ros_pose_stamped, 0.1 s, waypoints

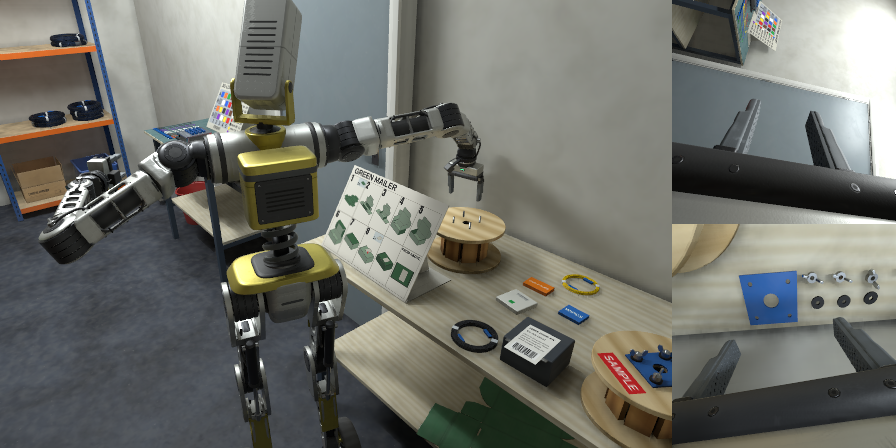R 209 -738 927, 6 -11 -99, 89 45 0, 100. L 419 394 1129, 91 -41 0, 0 0 100, 50. Base. Camera -1119 223 1620, 84 -29 -46, -34 -94 -2
right_pose: {position: {x: 0.2089, y: -0.7381, z: 0.9267}, orientation: {x: 0.521, y: 0.851, z: -0.032, w: 0.053}}
right_gripper: {position: 0.1004}
left_pose: {position: {x: 0.4185, y: 0.3937, z: 1.1286}, orientation: {x: 0.594, y: 0.386, z: 0.385, w: 0.592}}
left_gripper: {position: 0.0499}
base: {forward: 0.0000, left: 0.0000, turn_left: 0.000}

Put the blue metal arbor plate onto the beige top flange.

right_pose: {position: {x: 0.1951, y: -0.7500, z: 0.8630}, orientation: {x: 0.585, y: 0.808, z: -0.044, w: 0.058}}
left_pose: {position: {x: 0.4179, y: 0.3936, z: 1.1287}, orientation: {x: 0.594, y: 0.386, z: 0.385, w: 0.592}}
